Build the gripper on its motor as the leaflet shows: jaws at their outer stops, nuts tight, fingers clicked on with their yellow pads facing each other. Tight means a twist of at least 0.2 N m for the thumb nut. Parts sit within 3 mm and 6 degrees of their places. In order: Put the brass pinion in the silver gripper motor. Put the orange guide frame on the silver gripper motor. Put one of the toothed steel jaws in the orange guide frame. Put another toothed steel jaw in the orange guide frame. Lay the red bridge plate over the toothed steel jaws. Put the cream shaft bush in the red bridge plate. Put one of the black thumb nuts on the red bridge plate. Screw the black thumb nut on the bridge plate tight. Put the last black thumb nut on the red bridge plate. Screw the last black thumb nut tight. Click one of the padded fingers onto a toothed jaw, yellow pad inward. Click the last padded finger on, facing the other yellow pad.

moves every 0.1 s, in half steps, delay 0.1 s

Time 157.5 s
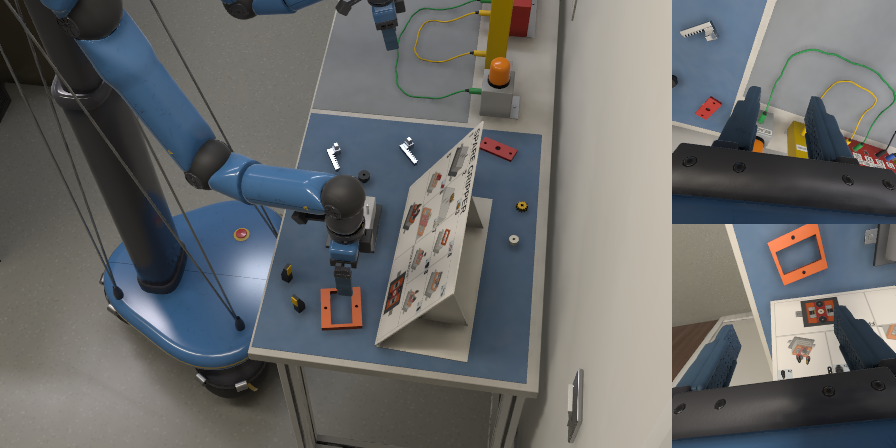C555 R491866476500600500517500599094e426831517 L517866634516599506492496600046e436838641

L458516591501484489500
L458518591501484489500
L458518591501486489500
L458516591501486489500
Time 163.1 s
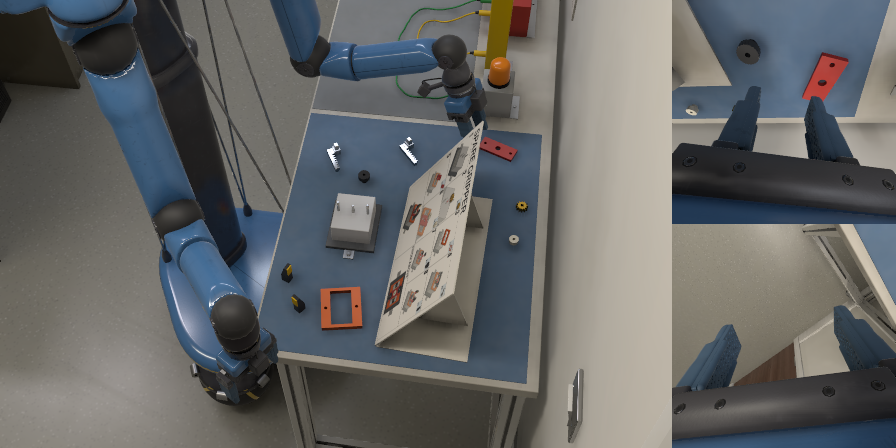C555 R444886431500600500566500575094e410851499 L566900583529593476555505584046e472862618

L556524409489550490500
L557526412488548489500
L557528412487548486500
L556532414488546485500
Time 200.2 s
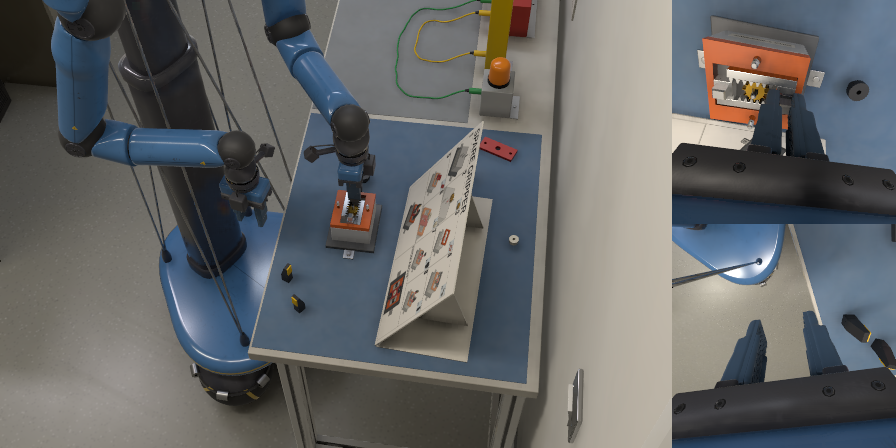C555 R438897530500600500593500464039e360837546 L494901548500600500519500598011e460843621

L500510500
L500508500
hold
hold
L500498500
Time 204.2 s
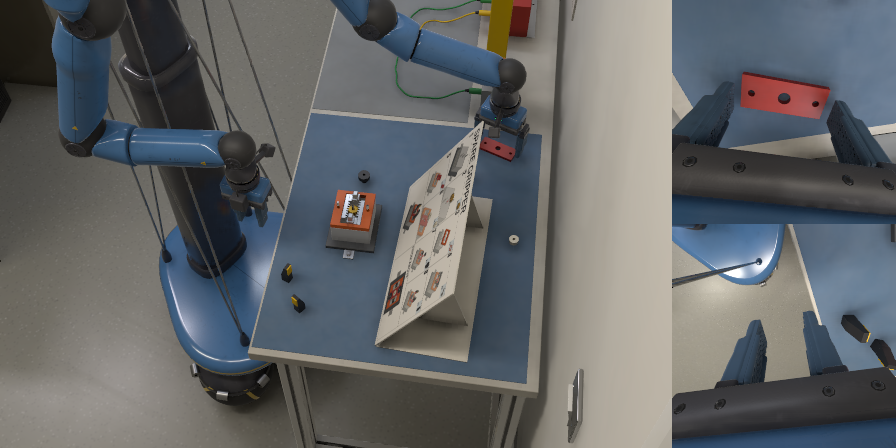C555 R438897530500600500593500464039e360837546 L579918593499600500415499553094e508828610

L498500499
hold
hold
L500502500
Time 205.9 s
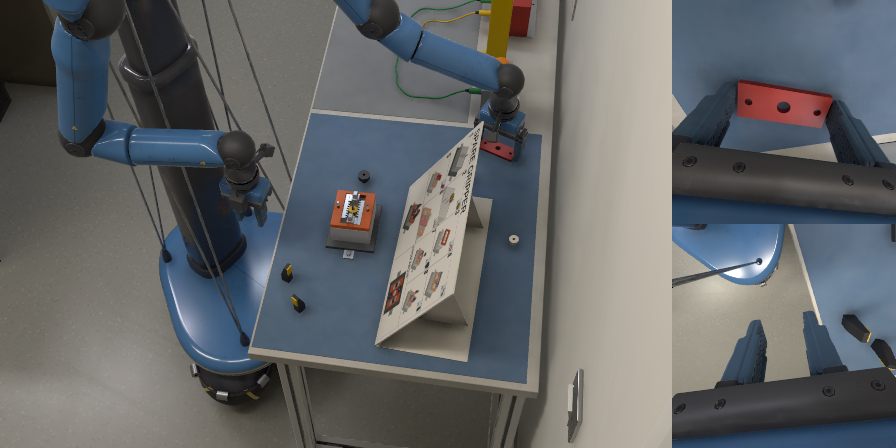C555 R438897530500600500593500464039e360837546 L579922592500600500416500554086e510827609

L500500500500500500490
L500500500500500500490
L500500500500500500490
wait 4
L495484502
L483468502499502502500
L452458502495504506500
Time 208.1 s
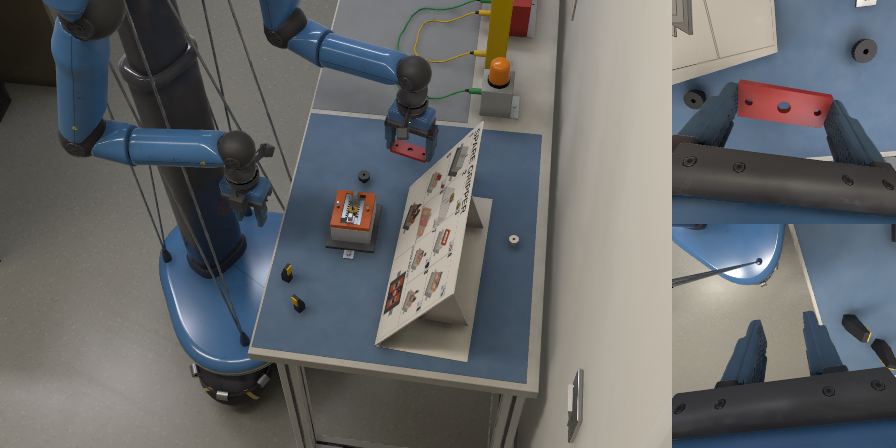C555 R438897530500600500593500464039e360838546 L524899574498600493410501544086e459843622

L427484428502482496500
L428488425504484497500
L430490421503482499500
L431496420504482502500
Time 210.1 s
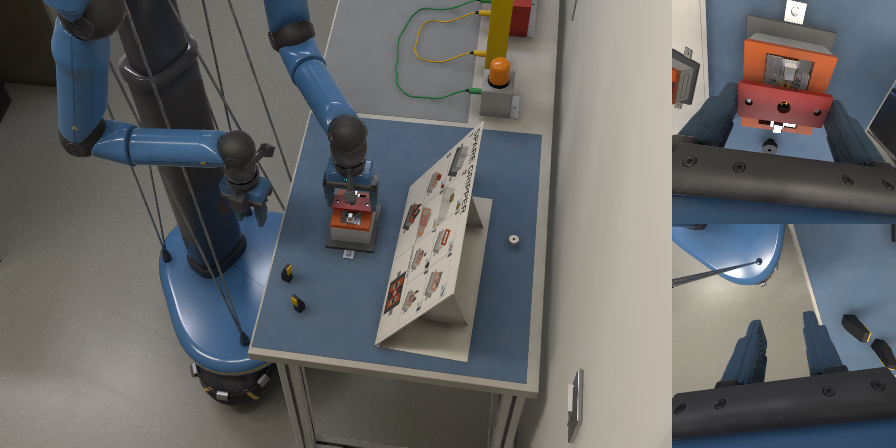C555 R438897530500600500593500464039e360837546 L492900540500600500402500519086e463842615

L500510500
L500510500
L500508500
L500508500
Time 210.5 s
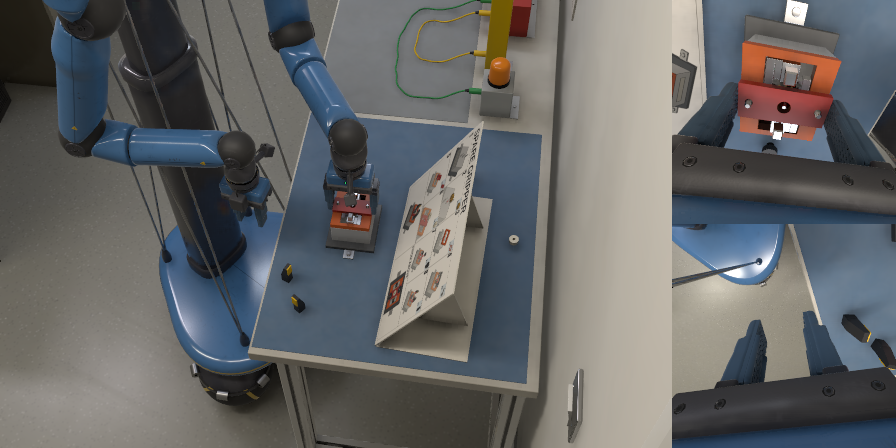C555 R438897530500600500593500464039e360837546 L493903540500600500402500519086e463842615

hold
hold
L500504500500500500510
hold
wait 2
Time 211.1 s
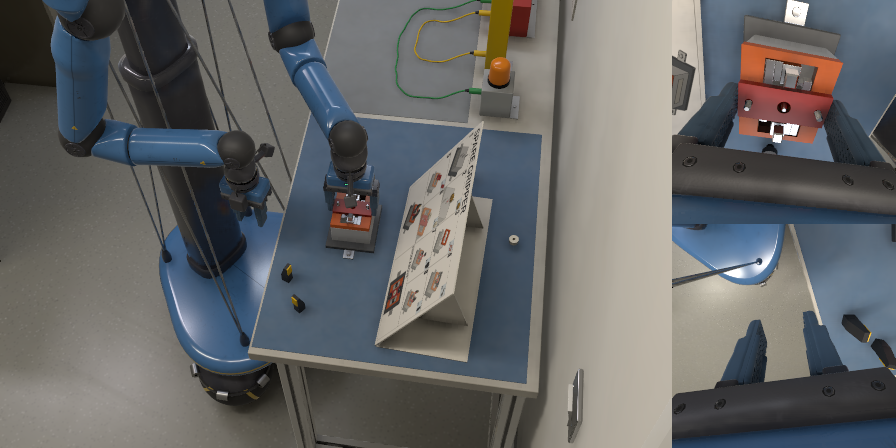C555 R438897530500600500593500464039e360837546 L493904540500600500402500519086e463842614

hold
hold
L497496501
L497482501
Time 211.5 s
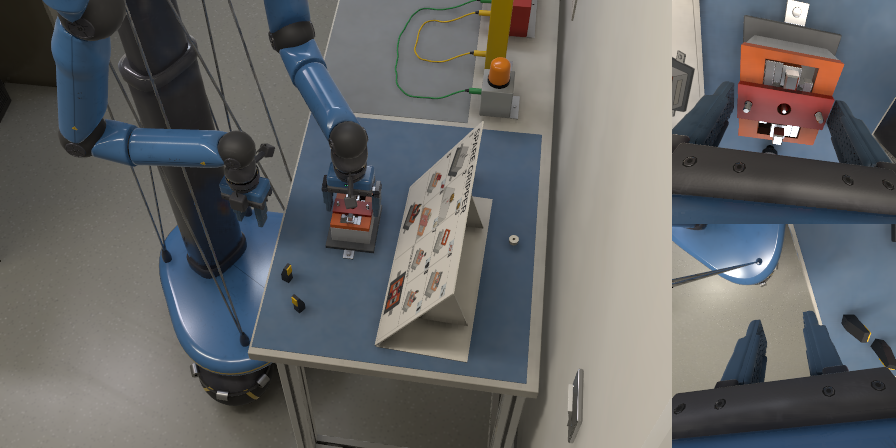C555 R438897530500600500593500464039e360838546 L493904540500600500402500519094e463842614

L501466503500502500500
L513456514500510500500
L528454528500520500460
L548462547500534500460
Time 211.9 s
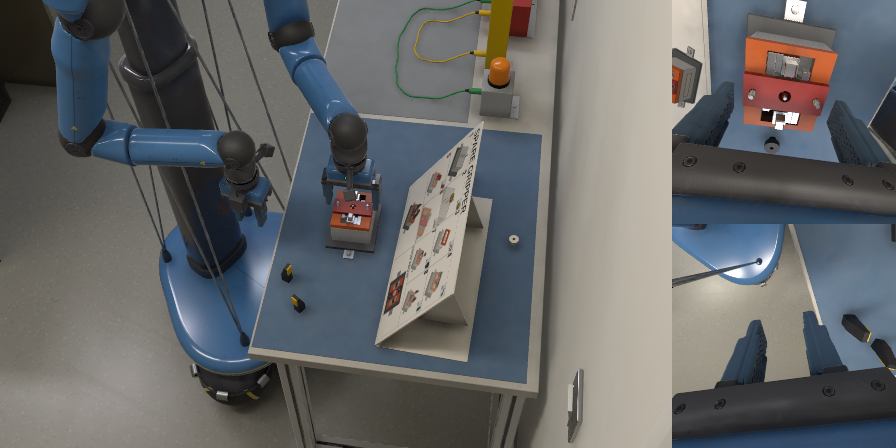C555 R438897530500600500593500464039e360837546 L493898541500600500402500522094e463842615

L562472563501546498460
L569482572501550498500
L571486572501552498500
L571488572503554499500
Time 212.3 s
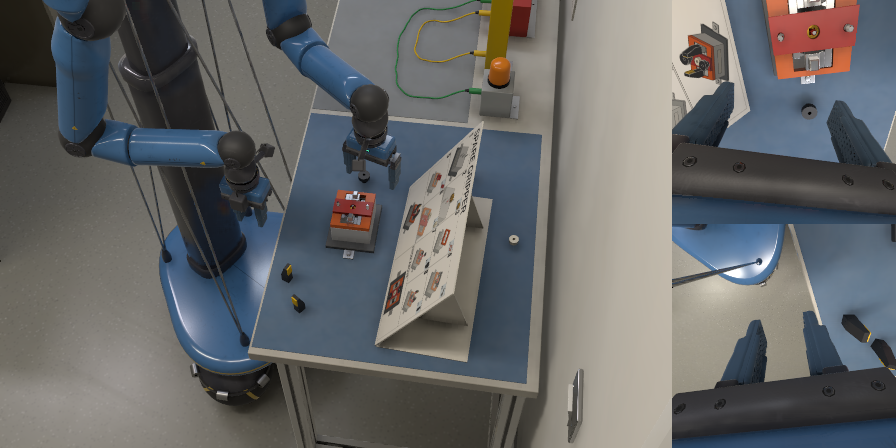C555 R438897530500600500593500464039e360837546 L506891554500600499414500551094e461843620

L571492572503554499500
L572494573501552498500
L572494573501552498460
L572494573501554498470
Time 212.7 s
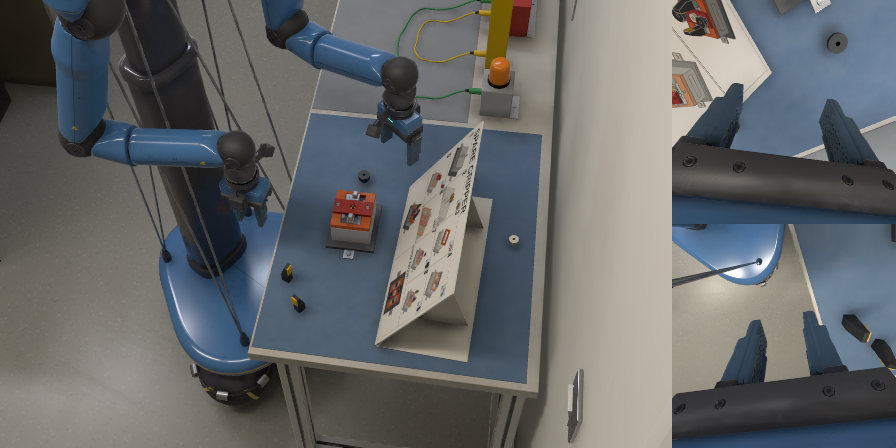C555 R438897530500600500593500464039e360837546 L521889570500600499441501581070e461843621

L572494573503554499500
L572494573503552499500
L572496573501552498500
L571496572501552498500
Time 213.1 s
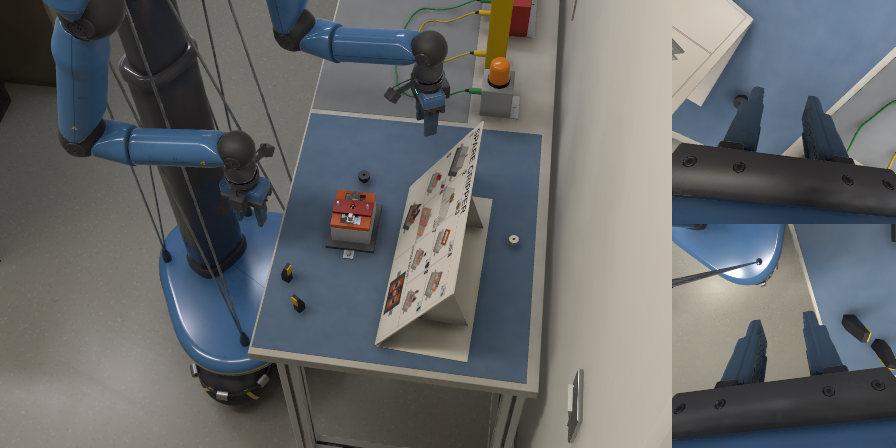C555 R438897530500600500593500464039e360837546 L537888586499600499478501598040e466842619

L568496569503550499500
L555496555503540499500
L537496537501526498500
L519498516501514498500
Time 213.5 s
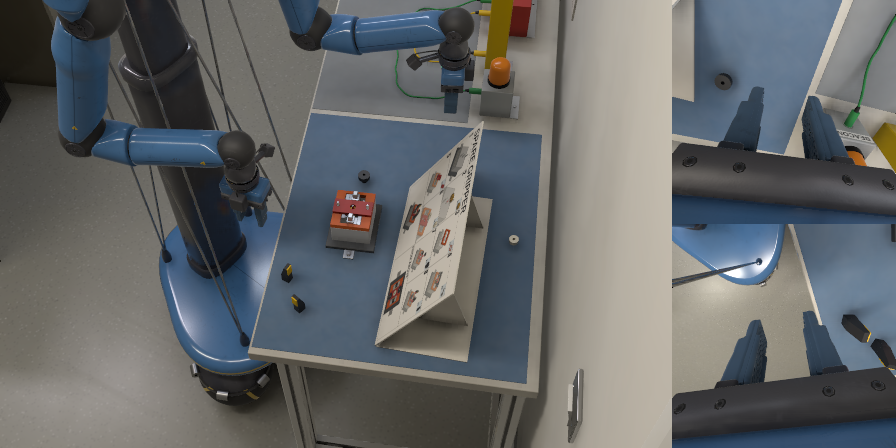C555 R438897530500600500593500464039e360837546 L551887600499600499514501599040e474841618

hold
hold
L500498500
hold
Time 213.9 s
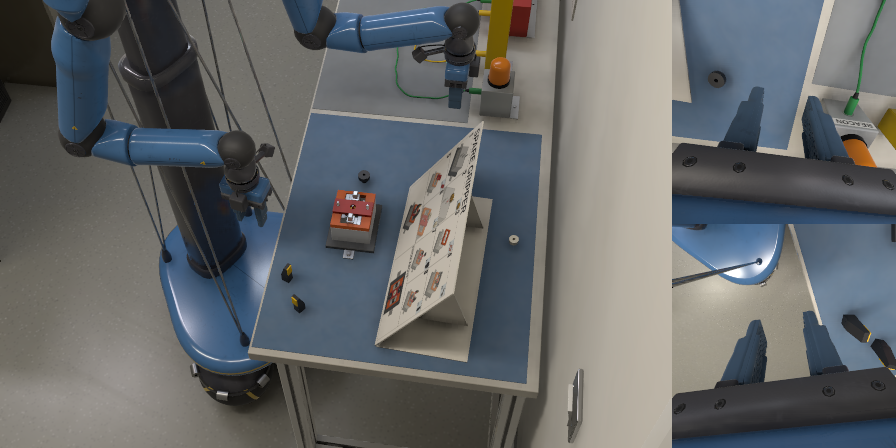C555 R438897530500600500593500464039e360837546 L553887602500600499520501598040e476841618

R500504500 L502504501
R500516500e500516500 L500518500e498516499
R500532500e500534500 L500532500e498534499
R500544500e500542500 L500544500e497544501
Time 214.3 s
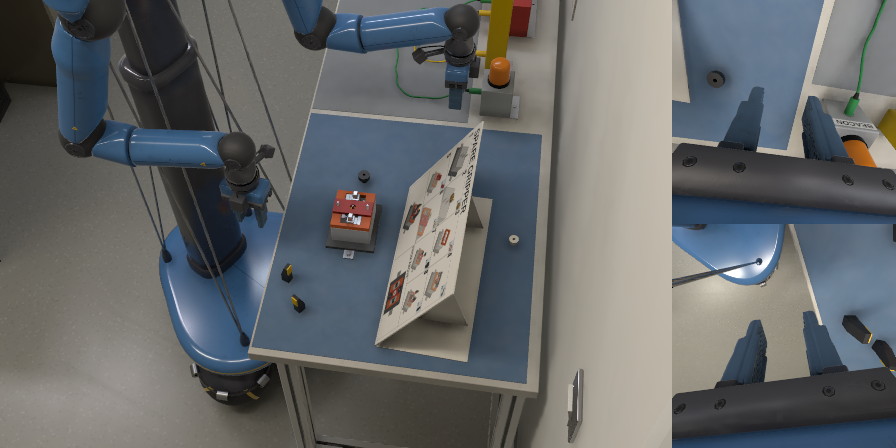C555 R438898530500600500593500464039e360839546 L553888603500600500520500598040e476842618

R500548500e500542500 L500548500e497542501
R500548500e500540500 L500548500e497542501
R500542500e500540500 L500542500e498540499
R500536500e500540500 L500536500e500540500
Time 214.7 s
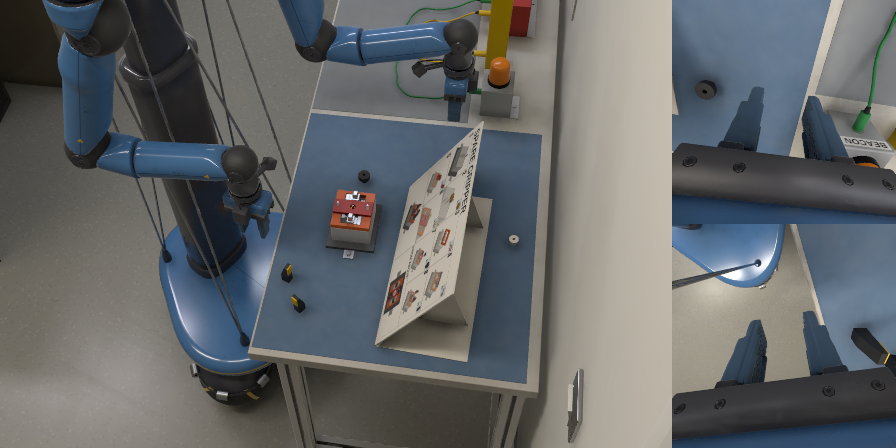C555 R438909530500600500593500464039e360848546 L553899602500600500520500598040e476852618

R500534500e500540500 L500534500e500540500
R500526500e500538500 L500526500e500540500
hold
hold
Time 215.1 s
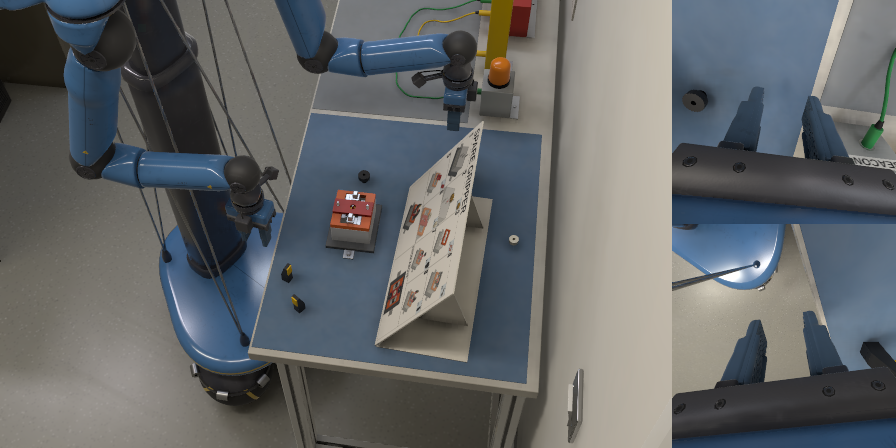C555 R438916530500600500593500464039e360857546 L553906602500600500520500598040e476860618

hold
hold
hold
L504500479496508500500
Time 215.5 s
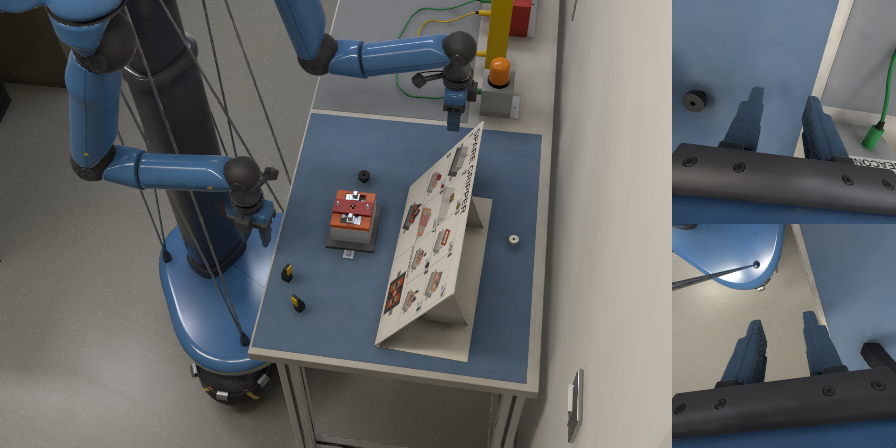C555 R438916530500600500593500464039e360857546 L553906603500600500520500598040e476861618

L510500455491520500500
L521502428483534498500
L531506406475546496500
L538510396471550492500
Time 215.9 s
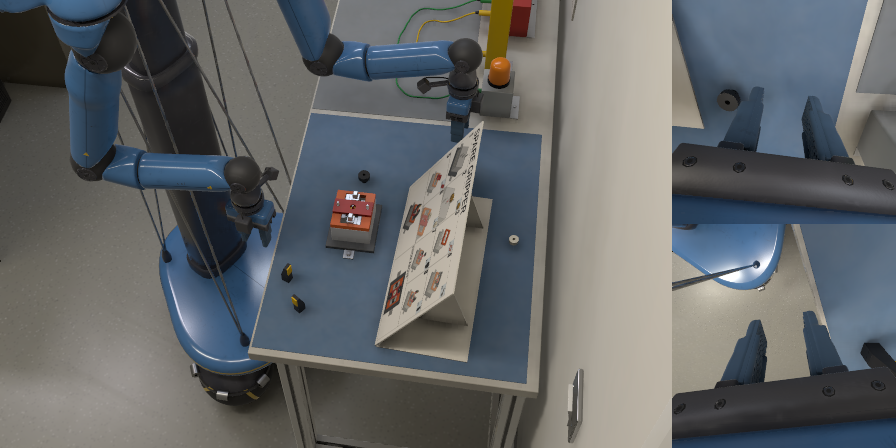C555 R438916530500600500593500464039e360857546 L557907591500599490538509592040e479860616

L541510395469550486500
L542510396467550481500
L542508396466548478500
L542506396466546474500
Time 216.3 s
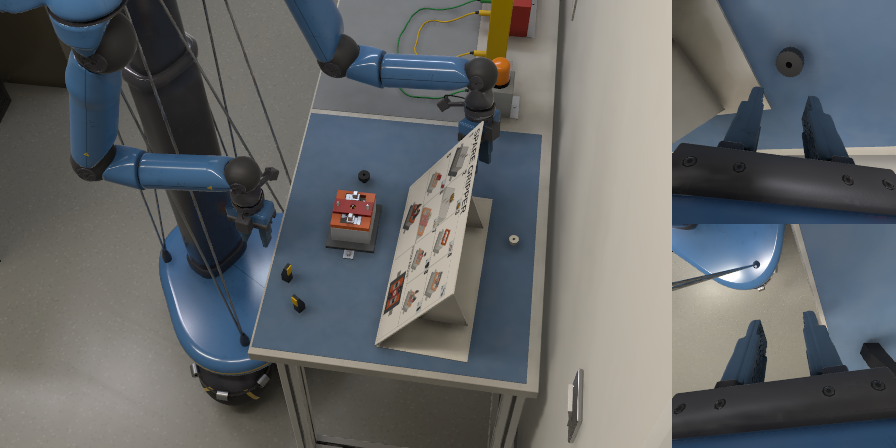C555 R438916530500600500593500464039e360857546 L566909567502594467571522567040e487858612

L542506396467546472500
L541506395468544470500
L541502395469540468500
L536502395470538467500
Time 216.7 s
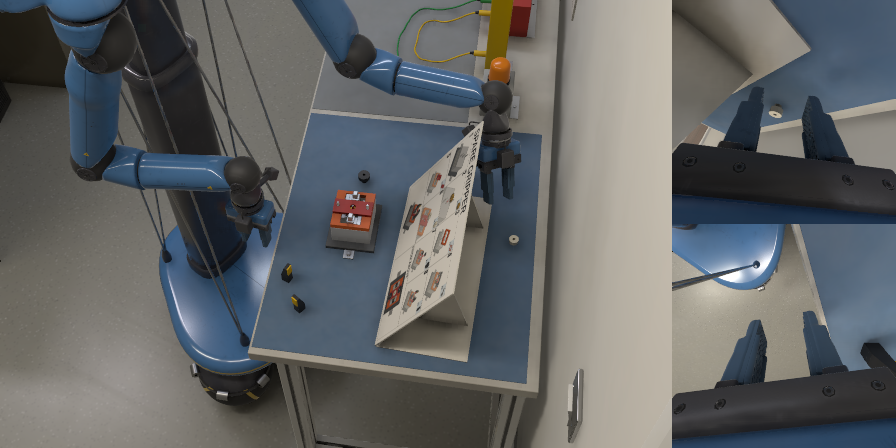C555 R438916530500600500593500464039e360857546 L575911544505583444593517534040e496854607

L531504401472534467500
L519512424481524476500
L510516455489514486500
L504510479495508493500
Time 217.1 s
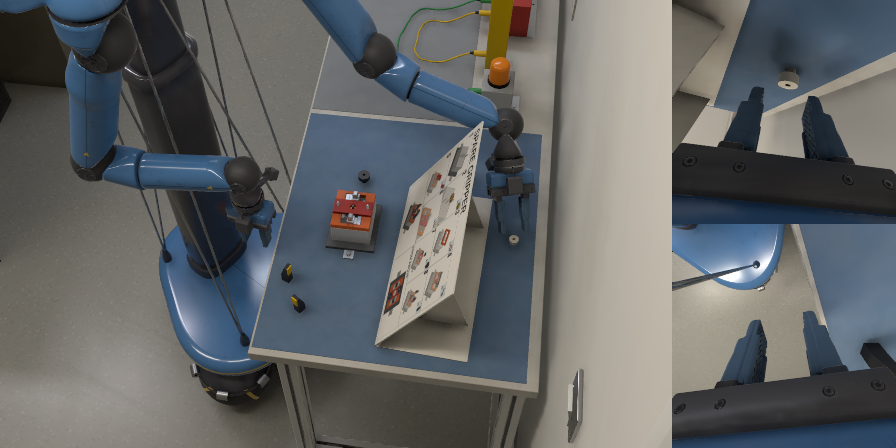C555 R438916530500600500593500464039e360857546 L580913525506571430599502511040e507846599

hold
hold
hold
L500502500
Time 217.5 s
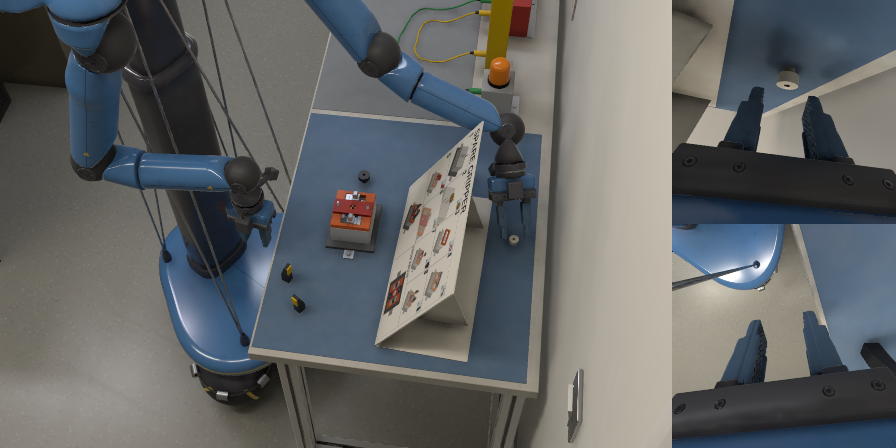C555 R438916530500600500593500464039e360857546 L581914524506569428600500508040e509844598

L500506500
L500508500
L502508501
L502506501
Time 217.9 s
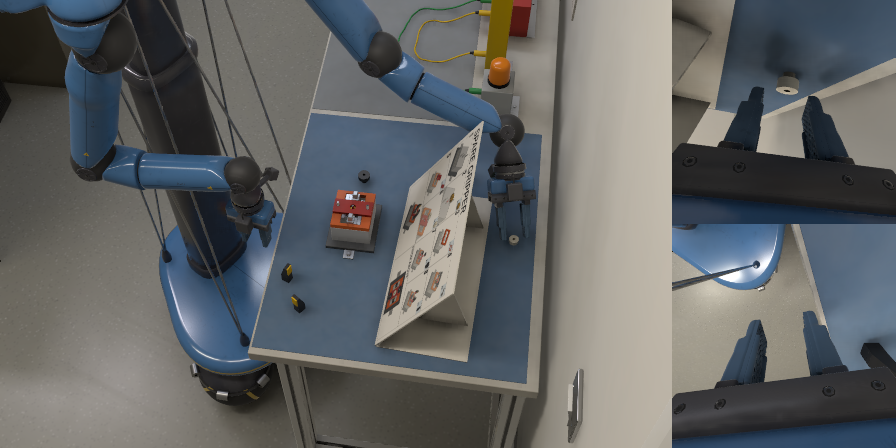C555 R438916530500600500593500464039e360857546 L581915524506570428600500508040e510844598

L500508500
L500508500
L500508500
L500506500
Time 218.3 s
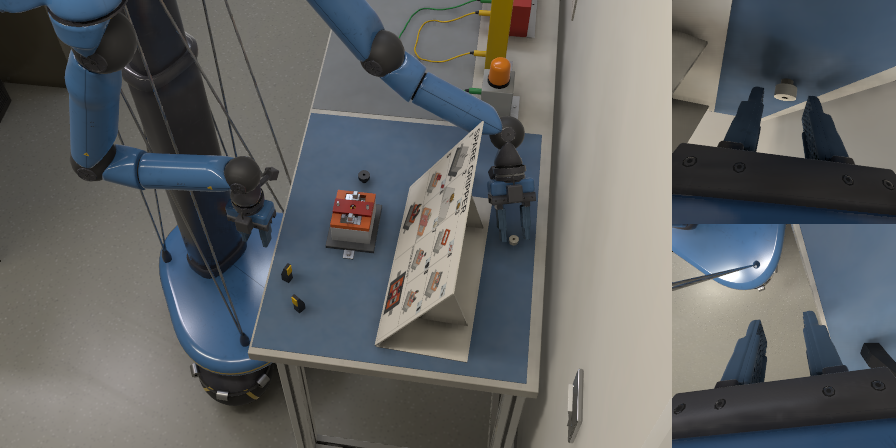C555 R438916530500600500593500464039e360857546 L581917524506570428600500508040e511843597

L500504500
hold
hold
L499500502500500500460
hold
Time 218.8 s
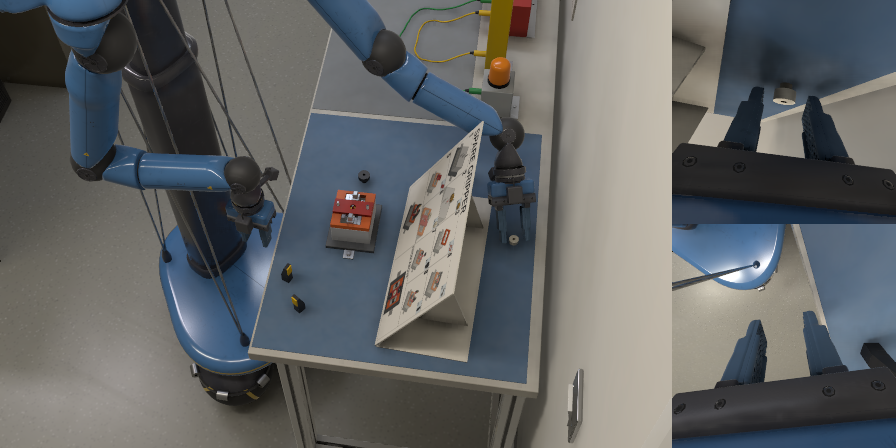C555 R438916530500600500593500464039e360857546 L581918524506570428600500508040e512842597

hold
hold
hold
hold
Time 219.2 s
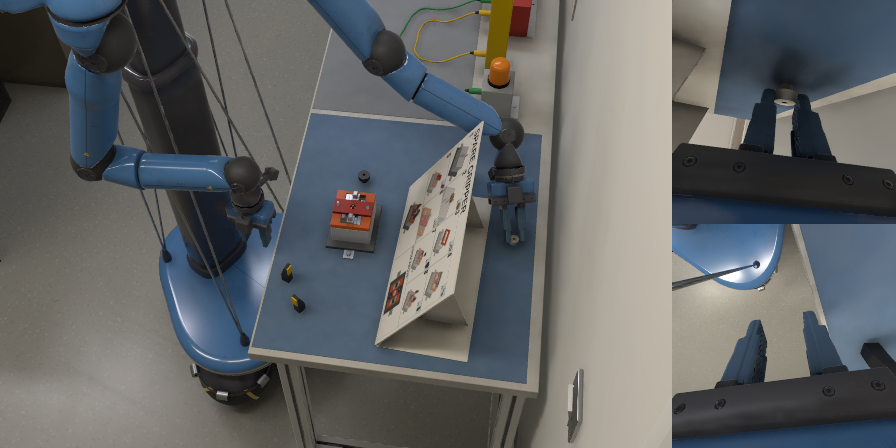C555 R438916530500600500593500464039e360857546 L581918524506570428600500508020e512842597

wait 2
L498484504
L494470515500502500500
L482466544503508499500
L470468572504512500500
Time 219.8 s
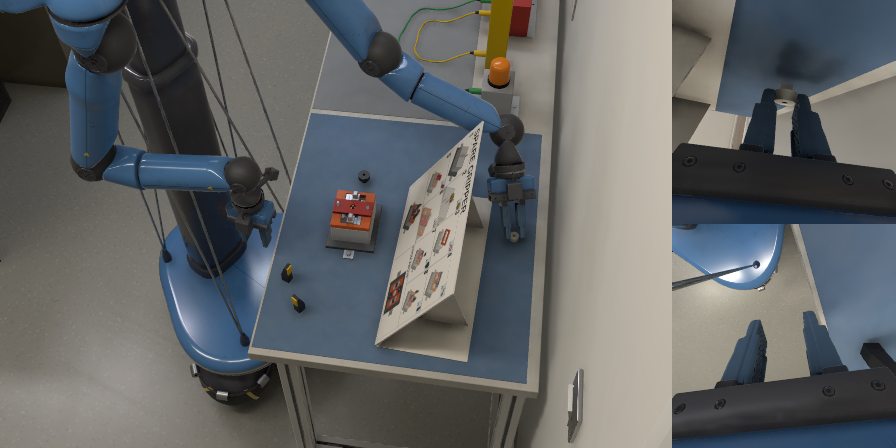C555 R438916530500600500593500464039e360857546 L580915526506570429600500508020e509845599

L464470587504514500500
L459474592504514500500
L453476591504514502500
L449476586504512502500
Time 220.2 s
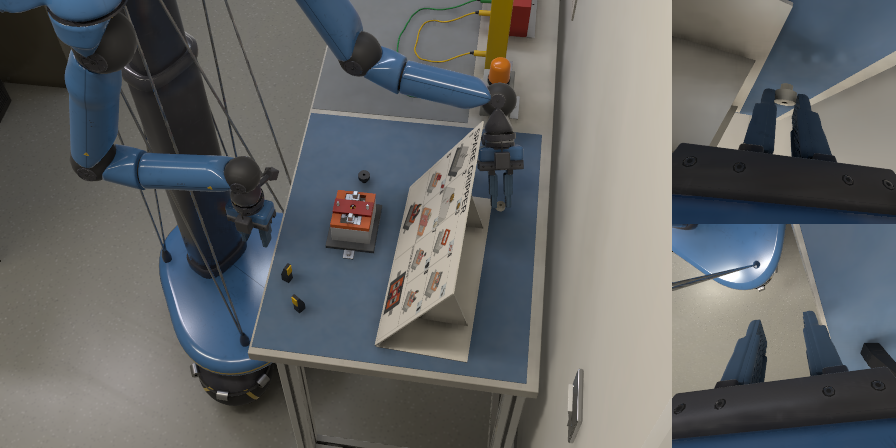C555 R438916530500600500593500464039e360857546 L573908543500572431600499499020e498853609

L444474582504508502500
L436472577505506503500
L428470566
L419470553504498502500
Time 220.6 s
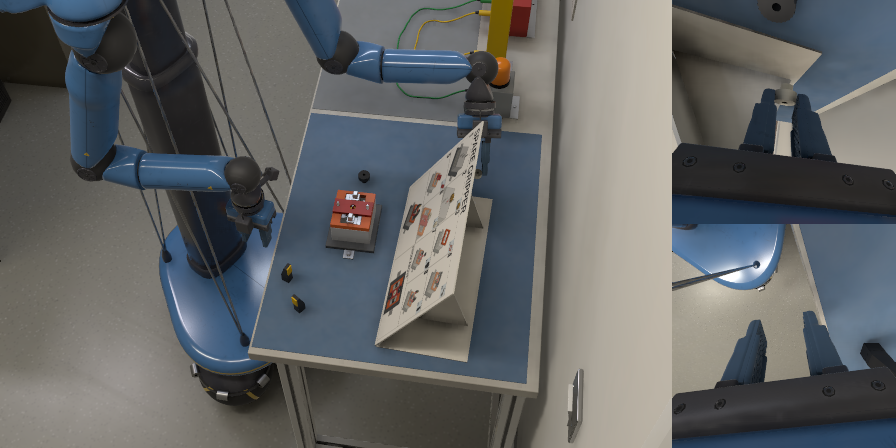C555 R438916530500600500593500464039e360857546 L561902562495574433600500493020e485859616

L411470533503492504500
L408470513501488503500
L405472492501484503500
L406476476499482502500
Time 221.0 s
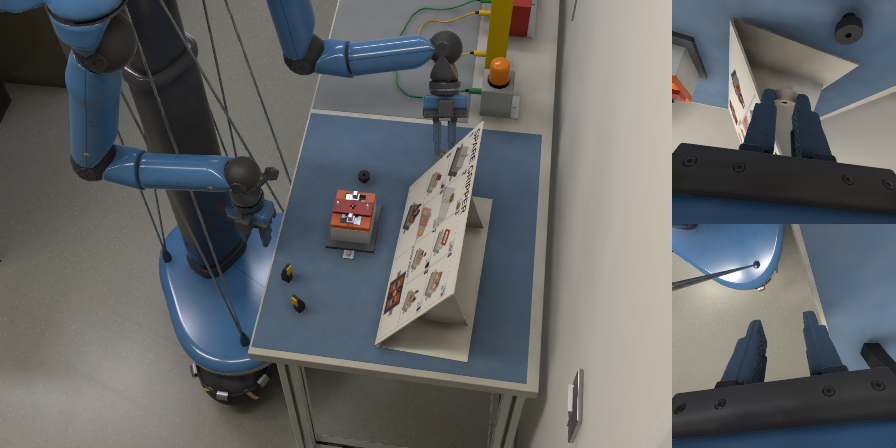C555 R438916530500600500593500464039e360857546 L542895570498576435600501498020e465862620

L409480462497482501500
L413484455496482500500
L415488447494482499500
L419492443494482499500
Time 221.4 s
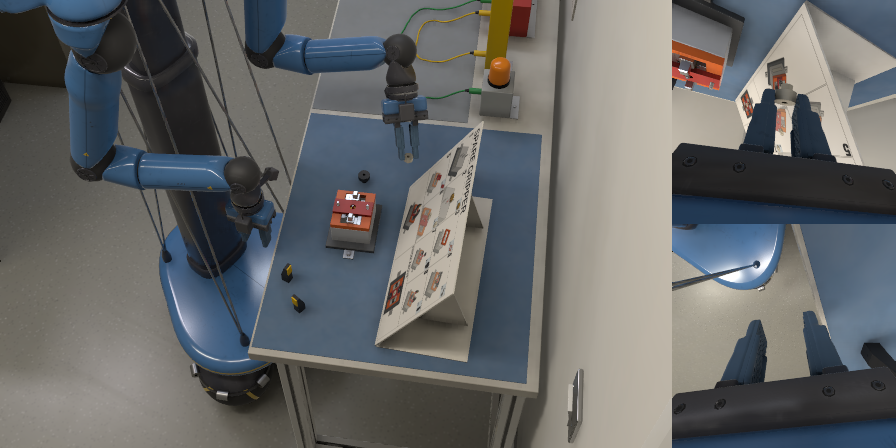C555 R438916530500600500593500464039e360857546 L522891562507576435599502513020e444861627

L422498442492482498500
L426504439493482496500
L427512437493484496500
L431518437492488498500
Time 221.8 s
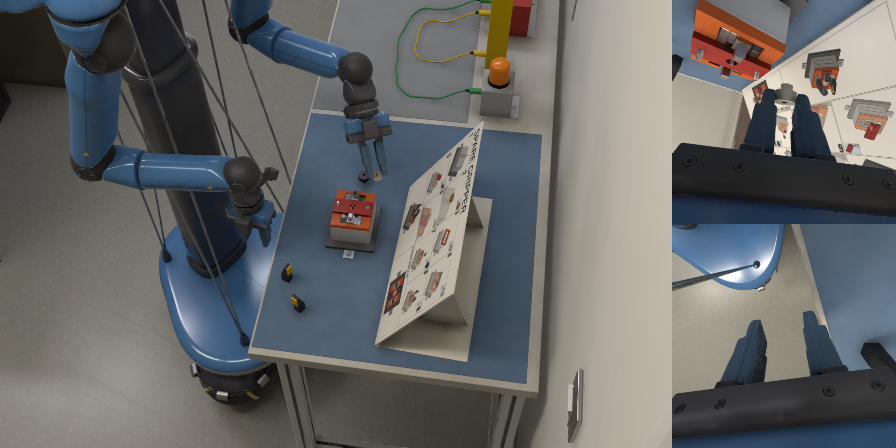C555 R438916530500600500593500464039e360857546 L505890550518573434596501527020e437856643

L448524453494492499500
L468526470496496498500
L485518485498498499500
hold
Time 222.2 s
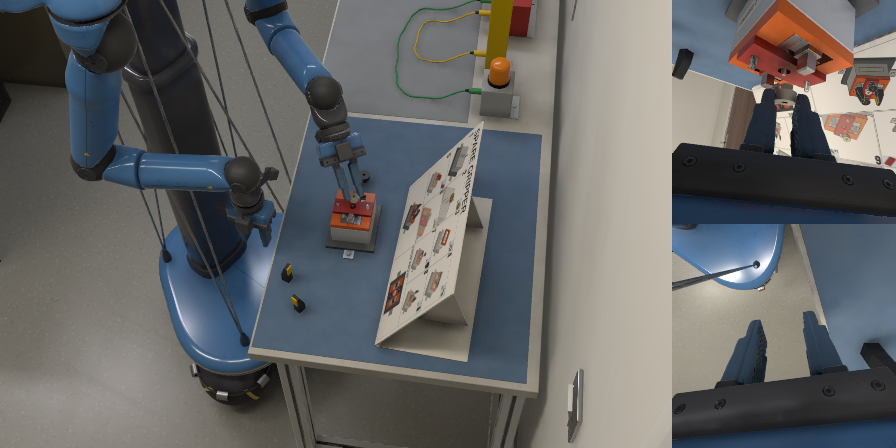C555 R438916530500600500593500464039e360857546 L493895540524570432594500533020e446856652

L500502500
hold
hold
hold
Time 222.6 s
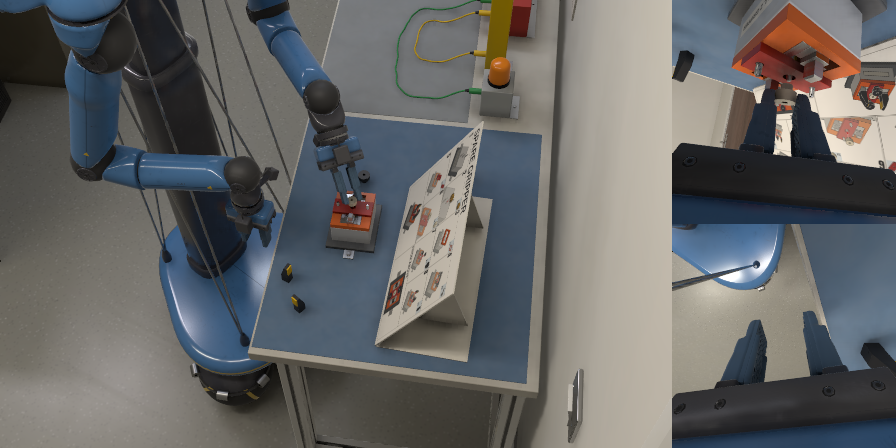C555 R438916530500600500593500464039e360857546 L493896539524569432594500534020e447856652

hold
L502500501
L502502501
L500506500
L500508500
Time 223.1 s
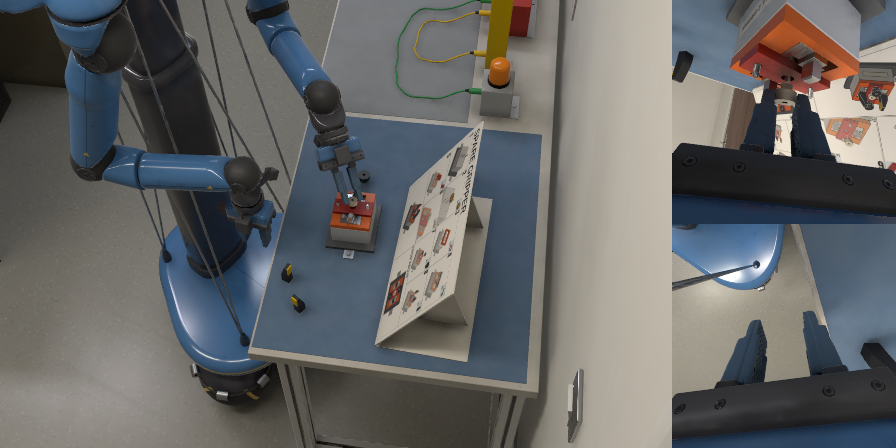C555 R438916530500600500593500464039e360857546 L493896539524569432594500534020e447856652

L500510500
L500510500
L500510500
L500510500
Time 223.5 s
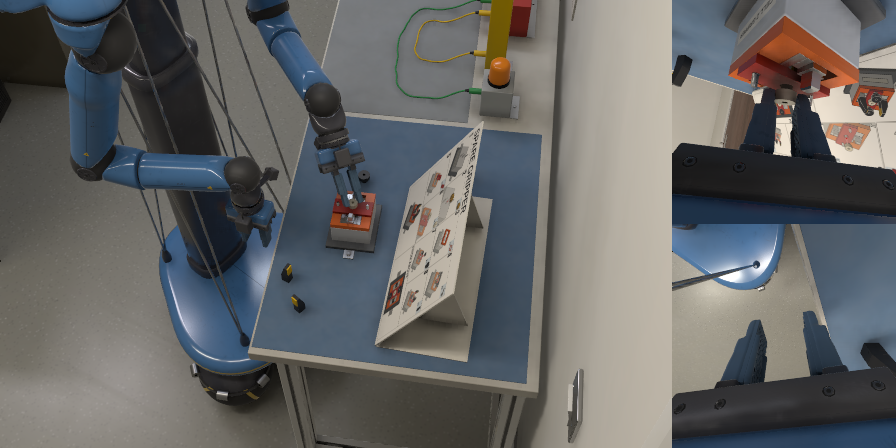C555 R438916530500600500593500464039e360857546 L493898539524569432594500534020e447856652

L500508500
L500506500
hold
hold
L500506500502500501510
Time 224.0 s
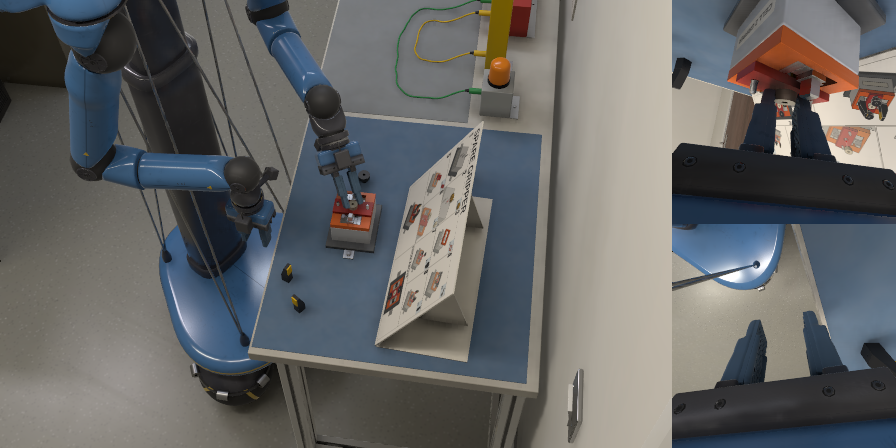C555 R438916530500600500593500464039e360857546 L493900539524569432594500534020e447856652

hold
hold
hold
R496496500 L500498500
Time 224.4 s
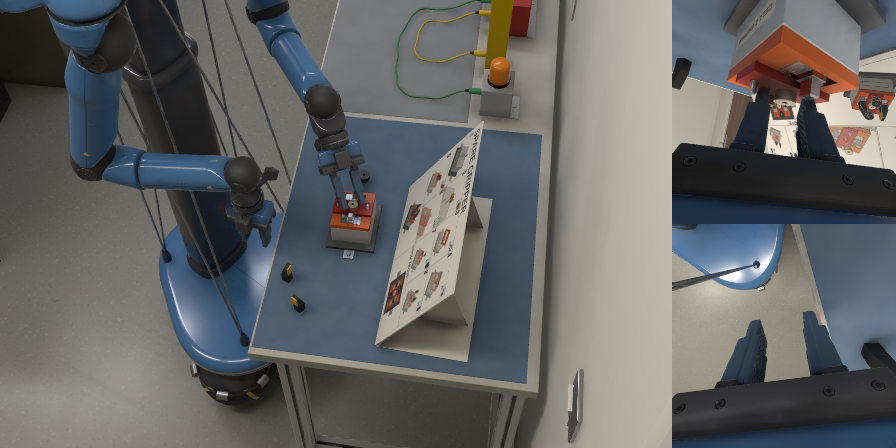C555 R438916530500600500593500464039e360857546 L493900539524569432594500534030e447856652

R485488503 L499482502
R470476507 L504462502501496503500
R454460510 L509450505500490509500
R450458510 L518450509500482518516
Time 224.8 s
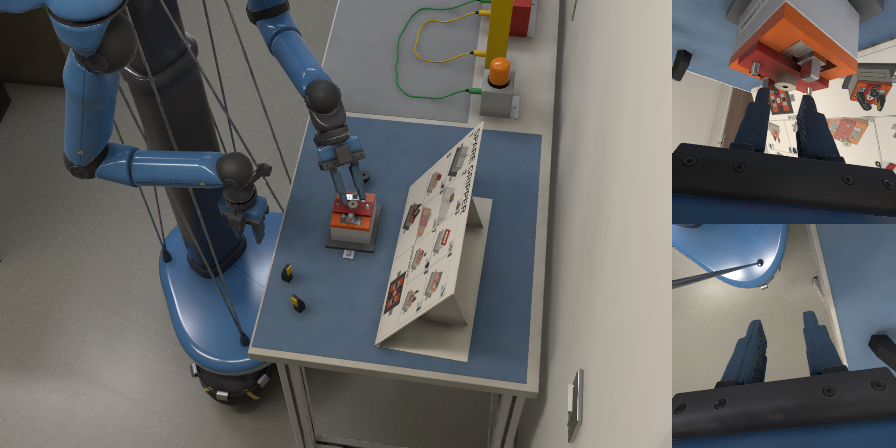C555 R433912531500600500593500464039e356856546 L494894539524570433593502536030e447856652

R460468508 L530464516500470531500
R476482503 L539478520500462538500
R491492500 L544488520502458539500
R500498500 L544494520502456539500
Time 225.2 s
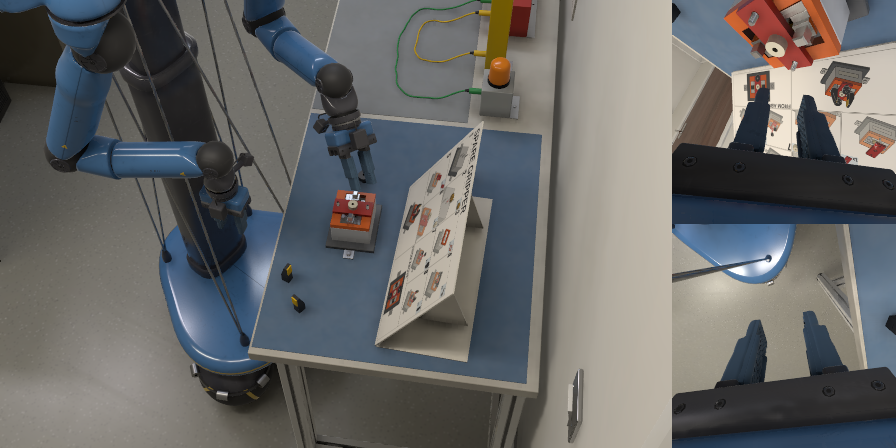C555 R426906533500600500593500464039e348852548 L500887543522576439579523557037e445857646

L544494520500456538500
L541496521501454537500
L541498521504454536500
L541498521505454534500
